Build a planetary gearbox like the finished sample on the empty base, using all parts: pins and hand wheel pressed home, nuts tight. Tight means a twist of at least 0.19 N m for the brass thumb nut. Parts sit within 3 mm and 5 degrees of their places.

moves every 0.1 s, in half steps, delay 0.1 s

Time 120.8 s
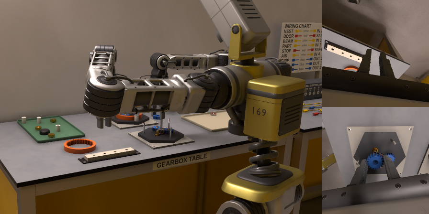C514 R500614664500600501429500570038e565560694 L458596575500600500428500430020e465555504

R498542499500490500500
R499524502
R500512500500498500500
R502504501
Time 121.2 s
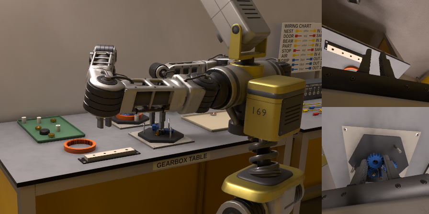C514 R499622664500600501425499566038e565565693 L458596575500600500428500430020e465555504

hold
hold
hold
R502508501500504500500
R504514500500506500500
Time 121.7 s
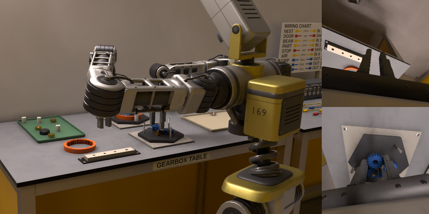C514 R499622664500600501425499566038e565566693 L458596575500600500428500430020e465555504

R503514499
R500510500500502500500
R500508500500508500500e498498499
R500508500500512500500e498498499
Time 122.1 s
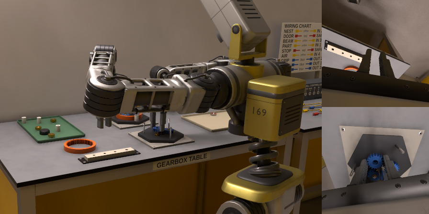C514 R500624664500600501427499568038e565567694 L458596575500600500428500430020e465555504

R500508500500502500500
R500502500500490500500
hold
hold
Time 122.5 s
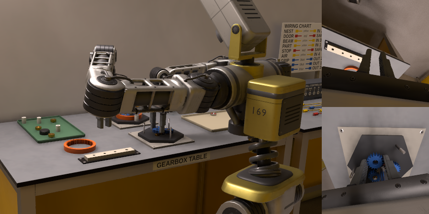C514 R500626664500600501427499568038e565566694 L458596575500600500428500430020e465555504

R500506500
R500512500
R500512500
R500508500
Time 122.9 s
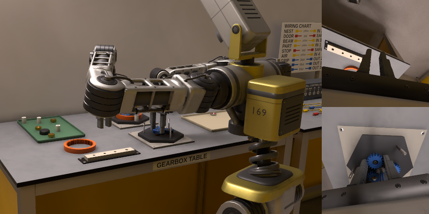C514 R500627664500600501427499568038e565567693 L458596575500600500428500430020e465555504

R500504500
R500502500
hold
hold
R500500500500500500512
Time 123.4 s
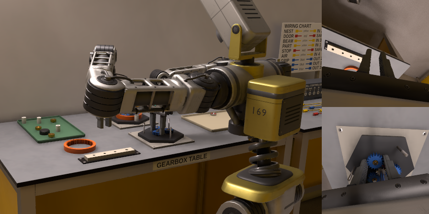C514 R500628664500600501427499568038e565567693 L458596575500600500428500430020e465555504

hold
hold
hold
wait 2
R500478500 L491508514500496500500
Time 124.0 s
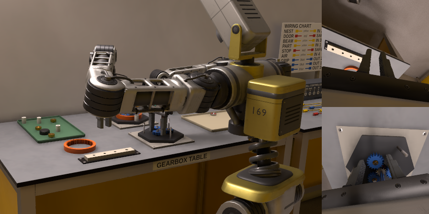C514 R500628664500600501427499568050e565568693 L458596575500600500428500430020e465555504

R500452500 L478518530500494500503
R506428502 L464528548500490500500
R517416506 L454534564500488500500
R538414517 L449540572500486500500
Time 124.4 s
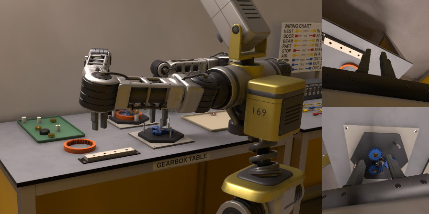C514 R501614664500600501427499568050e567561695 L451601584500600500433500426023e460553513

R558424527498500499500 L448542574500486500500
R576442531 L448540574502486501500
R589458536 L447540576502484501500e478498575
R596474539 L445542575502484501500e480498585
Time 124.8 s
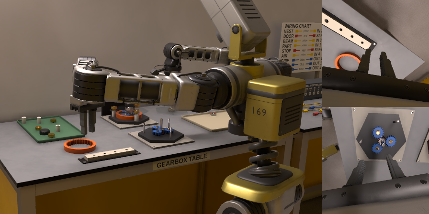C514 R517600671499600501427499568050e582555700 L439610600501600500442500419023e453553529

R598486542 L446544574499486502500
R598492542 L449546571499486502500
R600494541 L453548566502486501500
R600496541 L460546555502488501500
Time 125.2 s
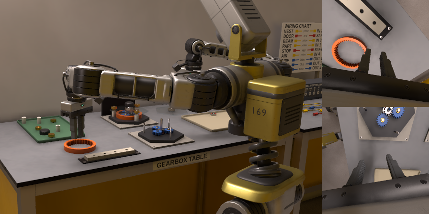C514 R538598680499600501427499568050e605556703 L428620615501600499451500413023e451556548

R598496540 L468542544501490503500
R598494542498500499500 L481536527501492503500
R595494538 L491528514
R583494534 L496514505
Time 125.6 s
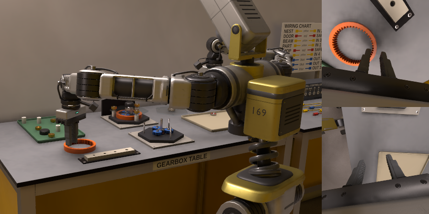C514 R559597689499600500427499568050e629558698 L424628621500600500456500410023e451560556

R570496529
R552496522
R535498514 L500500500
R517500506
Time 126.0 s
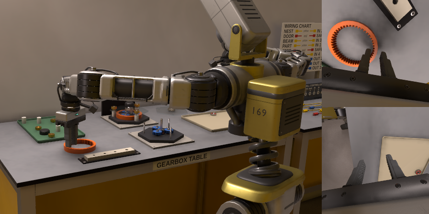C514 R570596694499600500427500568050e641558692 L424629622500600500456500410023e451560556

hold
R499500502
hold
L500502500
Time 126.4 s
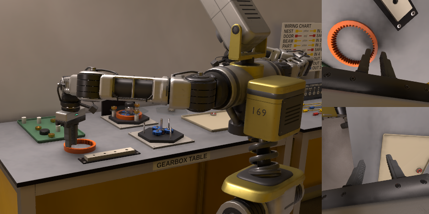C514 R571596695499600500427500568050e641558692 L423629622500600500456500410023e451560556

L499508502
L499514502
L499520502
L500522500
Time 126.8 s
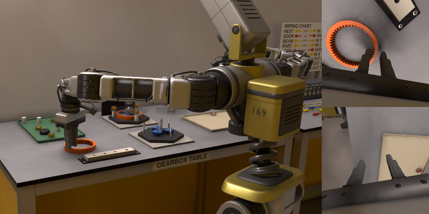C514 R571596695500600500427500568050e641558692 L423631622500600500456500410023e451562557

L500514500
hold
hold
L500500500500498500477
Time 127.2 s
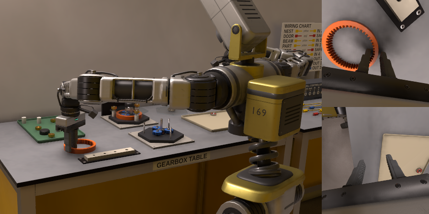C514 R571596695500600500427500568050e641558692 L423633622500600500456500410023e451563557

hold
L500500500500500500500
hold
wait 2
L500480500
